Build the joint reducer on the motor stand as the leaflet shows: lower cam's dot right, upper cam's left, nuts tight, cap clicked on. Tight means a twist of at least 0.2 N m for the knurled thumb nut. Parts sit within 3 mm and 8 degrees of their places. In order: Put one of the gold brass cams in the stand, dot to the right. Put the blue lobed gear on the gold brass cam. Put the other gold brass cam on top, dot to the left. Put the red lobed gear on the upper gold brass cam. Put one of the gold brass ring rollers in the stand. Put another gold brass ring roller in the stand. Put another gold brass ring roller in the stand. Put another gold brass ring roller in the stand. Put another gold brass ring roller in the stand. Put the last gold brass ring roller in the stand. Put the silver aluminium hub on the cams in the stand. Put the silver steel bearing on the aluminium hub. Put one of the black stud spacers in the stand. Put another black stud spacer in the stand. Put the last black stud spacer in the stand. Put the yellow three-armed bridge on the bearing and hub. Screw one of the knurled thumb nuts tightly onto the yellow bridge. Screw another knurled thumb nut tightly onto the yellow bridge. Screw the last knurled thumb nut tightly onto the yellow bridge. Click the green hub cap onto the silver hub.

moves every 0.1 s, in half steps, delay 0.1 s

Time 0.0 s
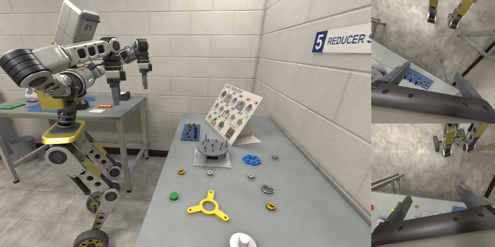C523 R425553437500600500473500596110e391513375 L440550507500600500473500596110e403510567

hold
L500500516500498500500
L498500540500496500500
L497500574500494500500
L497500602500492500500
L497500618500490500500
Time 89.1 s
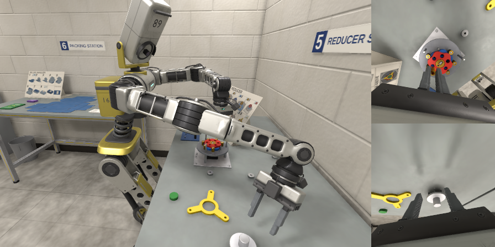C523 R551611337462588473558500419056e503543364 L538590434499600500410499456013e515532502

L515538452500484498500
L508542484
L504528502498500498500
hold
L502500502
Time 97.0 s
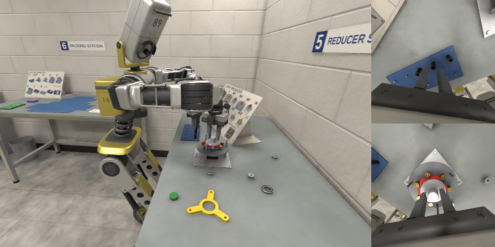C523 R531594437500600500582500442033e506528369 L514611497500600500430501429023e501537565

R547444439
R565480417
R577510405e480510470
R579528403e486516478
R575542407e494520488
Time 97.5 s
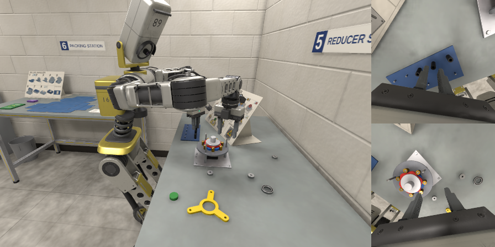C523 R547587417500600501582500442056e500528361 L514611497501600500430501429023e501538565

R571558411
R567570415
R567574417
R565574419
R563572421
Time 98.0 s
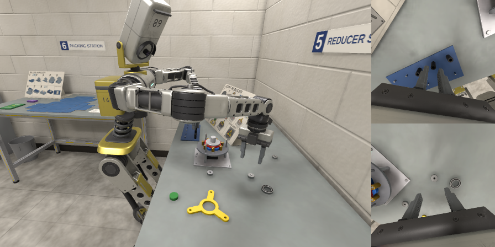C523 R568605391499600501581501442056e503538363 L514611497501600500430501429023e501538566

R551566437
R534554464
R516536486
R506516498
hold
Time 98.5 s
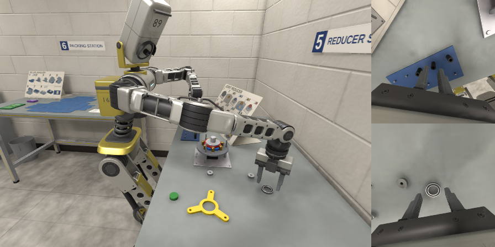C523 R576617381500600500582500442056e506545369 L514611497501600500430501429023e501538566

hold
hold
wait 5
R500498500
hold
hold
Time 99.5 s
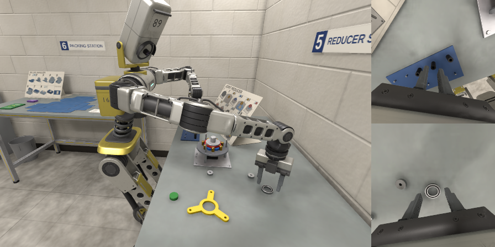C523 R576617381500600500582500442056e506545369 L514611497500600500430501429023e501538565

hold
R500510500
R500520500
R498524502
R500520502
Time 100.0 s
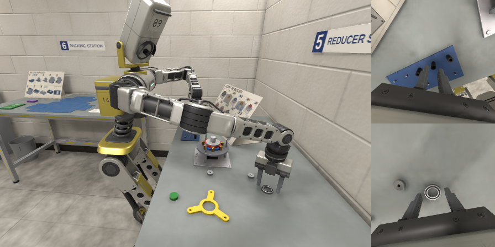C523 R575621382500600500582500442056e507547370 L514611497500600500430501429023e501538565

R500512500
R500504500
hold
R500500500500500500475
hold
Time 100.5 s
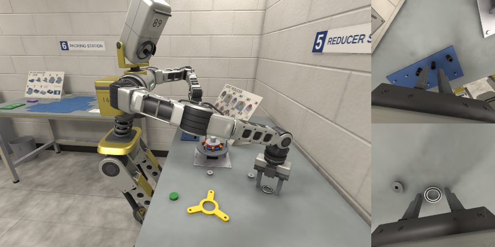C523 R576622382500600500582500442050e507548370 L514611497501600500430501429023e501538566

hold
hold
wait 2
R494480506
R486458516
R470444538
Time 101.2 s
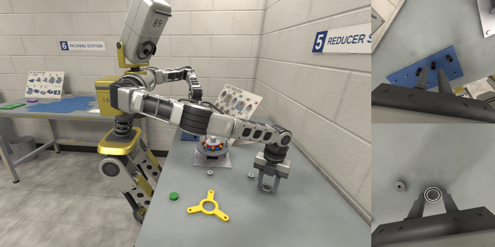C523 R574618383500600500582500442041e506545368 L514611497500600500430501429023e501538565

R453440561
R443438573
R439436575
R439436575
R439436577e494462496
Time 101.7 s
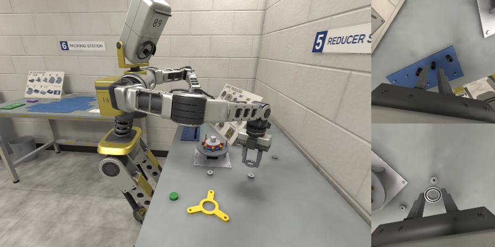C523 R559601402501600500582499442041e500535361 L514611497500600500430501429023e501538566

R437444581e500466504
R435454583500500502500e506472512
R433468587e510476518
R431482589
R431490587
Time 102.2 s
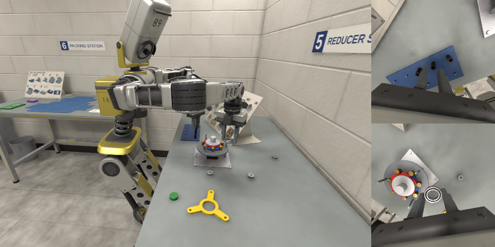C523 R541590424500600500582499442041e502527364 L514611497500600500430501429023e501538565

R437494579
R457506555
R478518528
R492516510
hold
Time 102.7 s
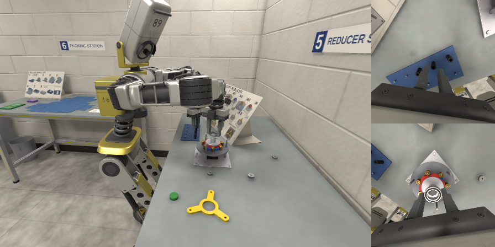C523 R531592437500600500582500442041e506527370 L514611497500600500430501429023e501538565

hold
hold
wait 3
R500506498 L500514500
R500512498 L500528500500498502500
R500514498 L498532500
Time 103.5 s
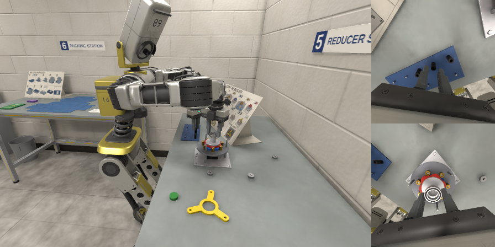C523 R531594437500600500582500442041e506528370 L514614497500600500430500428023e501539565

R500510500 L498526500500500500483
R500510500 L500514500
R500514500
R500518500
R500520500
